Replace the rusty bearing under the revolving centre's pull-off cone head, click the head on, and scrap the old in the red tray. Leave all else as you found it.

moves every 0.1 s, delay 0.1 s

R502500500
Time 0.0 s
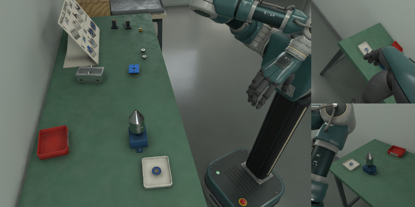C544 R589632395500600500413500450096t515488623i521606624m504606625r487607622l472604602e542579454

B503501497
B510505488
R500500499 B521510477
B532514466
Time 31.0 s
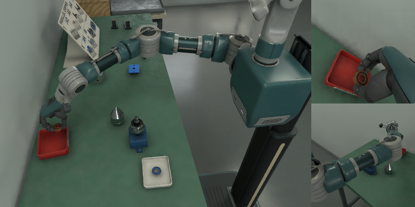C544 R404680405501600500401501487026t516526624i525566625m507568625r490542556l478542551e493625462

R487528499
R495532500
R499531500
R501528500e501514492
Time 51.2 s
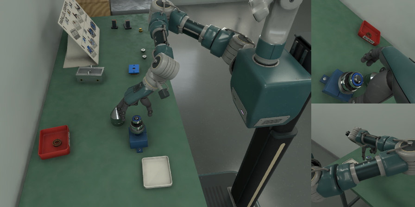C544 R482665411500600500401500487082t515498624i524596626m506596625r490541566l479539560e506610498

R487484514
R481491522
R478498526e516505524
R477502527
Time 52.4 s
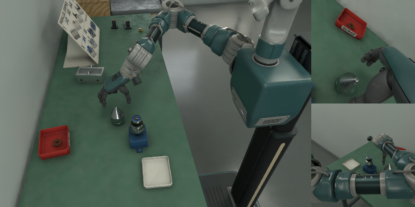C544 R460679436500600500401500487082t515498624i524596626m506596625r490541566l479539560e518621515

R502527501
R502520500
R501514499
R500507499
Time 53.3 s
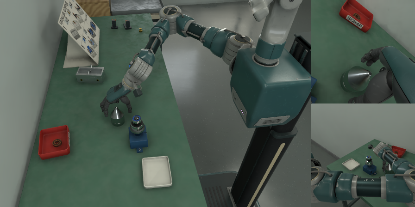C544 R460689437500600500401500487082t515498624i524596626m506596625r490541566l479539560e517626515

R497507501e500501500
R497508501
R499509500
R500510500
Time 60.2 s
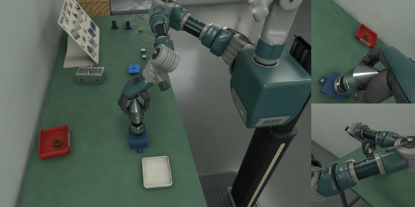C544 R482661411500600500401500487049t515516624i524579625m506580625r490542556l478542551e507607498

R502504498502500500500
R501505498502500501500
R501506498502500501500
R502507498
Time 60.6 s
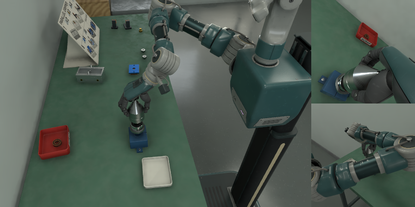C544 R482663411500600502401500487049t515516624i524579625m506580625r490542556l478542551e506608496

R502507499e499502500
R501506499
R501504499
R501503499
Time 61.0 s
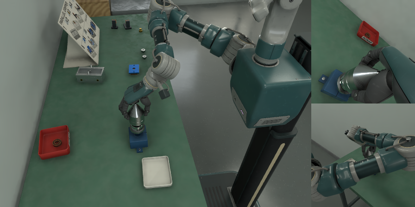C544 R482667411500600503401500487049t515516624i524579625m506580625r490542556l478542551e505609495

hold
hold
hold
R502498498
R502499498
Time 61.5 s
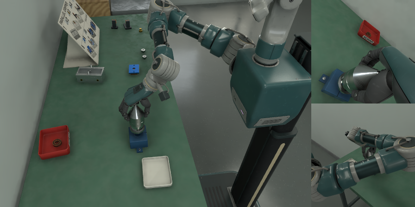C544 R482668410500600503401500487049t515516624i524579625m506580625r490542556l478542551e505609495

R501501499t504538488r500501500
R501501500
R501501500
R502500499
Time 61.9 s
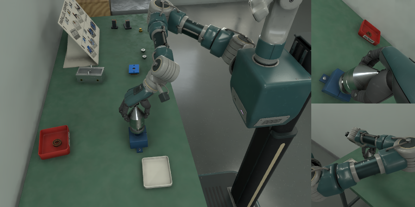C544 R482670411500600503401500487049t516515624i524579625m506579625r490543556l478542551e505610495

R502500499
R502501499
R502501499
R502501499
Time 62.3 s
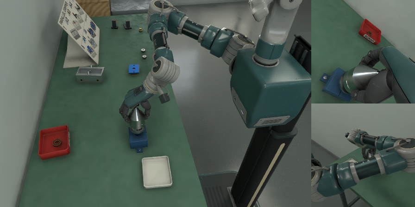C544 R482671411500600503401500487049t516516624i524579625m506579625r490543556l478542551e505611495

R502502499
R502503499
R502502499
R501502499
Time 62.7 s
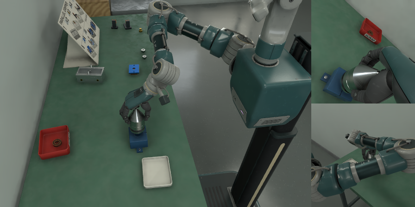C544 R482673411500600503401500487049t516516624i525579625m506579626r490543556l478542551e504612495

R501501499
R502501499
R501500499
R501500498
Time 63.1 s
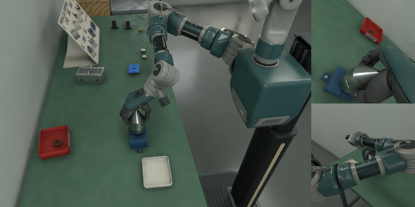C544 R482674411500600503401500487049t516516624i524579625m506579626r490543556l478542551e504613495

R502500498
R502501499
R502502499
R502502499
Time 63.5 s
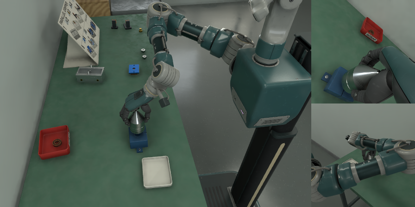C544 R482675410499600503401500487049t516516624i524579625m506580625r490543556l478542551e504613495

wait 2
R501503499
R501504500t502538488
R501505500e501501501
R502505499
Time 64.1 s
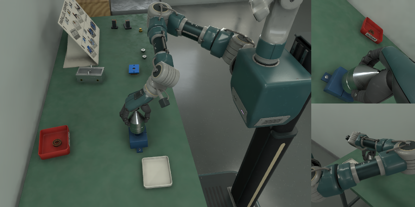C544 R482675410499600503401499487049t516516624i524578625m506579625r490543556l478542551e504613495

R502506499
hold
R502506499
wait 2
R502504499
R502502499
R503500499
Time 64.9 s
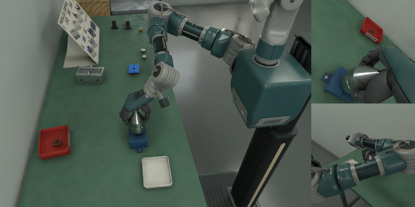C544 R482675410499600503401500487049t515515624i524578625m506579625r490543556l478542551e504613494

R503498499
R502497499
R502496499
R502495499
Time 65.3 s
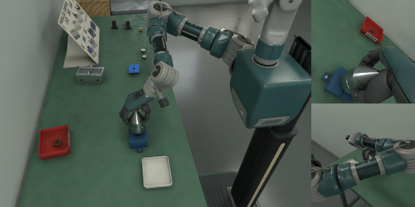C544 R482675410500600503401500487049t515515624i524578625m506579626r490543556l478542551e504613494

hold
R502494498
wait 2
R502497499t501520496i499490499m500489497
Rt500501500i500500501m500499500
Rt500499500i500501500m500501500
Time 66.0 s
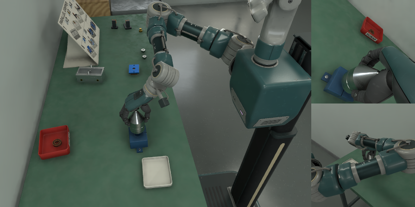C544 R482675410500600503401500487050t516515624i525579626m506580626r490543556l478542551e504613495

Rt500498500i500501500m500501500
Rt500498500i500501500m500501500
Rt500497500i500502500m500501500
Rt500491499i499508499m500507499r500498503l500499503
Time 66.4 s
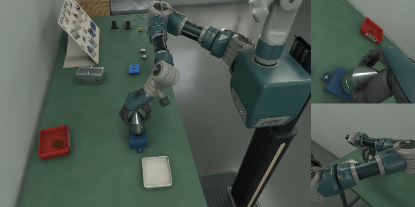C544 R482674410499600503401500487055t516513624i525582626m506583626r490543556l478542551e504613495

Rt500488500i499512500m500513499r500499503
Rt500486500i499515500m500516499r500498507l501498506
Rt500486500i500515499m500516500r500499505
Rt500487499i500510499m500511500r500500504l500500503
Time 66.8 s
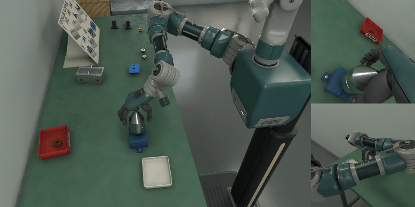C544 R482674410500600503401500487084t515499624i524597626m506598625r490541562l478540556e504613495

Ri500506499r500500502l500500502
R501499499r500500502l500500502
hold
Rr500499501
Rr500499501
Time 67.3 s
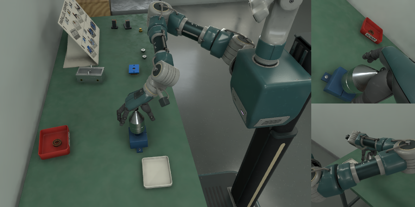C544 R482674410500600503401500487096t516488623i524606624m506606625r490540566l479540559e504613495

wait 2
R501495499
R501490500
R501485500499500500500
R501480500e505489505
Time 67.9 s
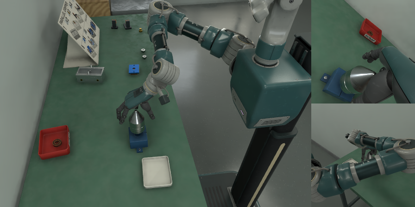C544 R482670411500600502401500487096t516488623i524606624m506606625r490540566l479540559e505611495

R501474500
R502471499499500500500
R502468499
R501464499
